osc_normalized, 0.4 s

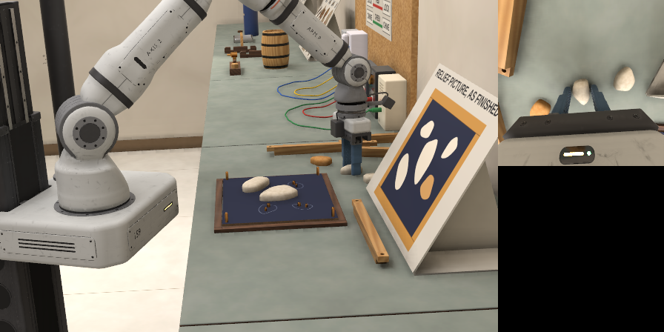R 534 339 13, 0 0 -100, 55 -84 0, 39. Camera 816 -1291 533, -29 91 -30, 95 29 -5

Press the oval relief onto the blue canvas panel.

[0.001, 0.000, -0.002, 0.000, 0.000, 0.000, 0.40]
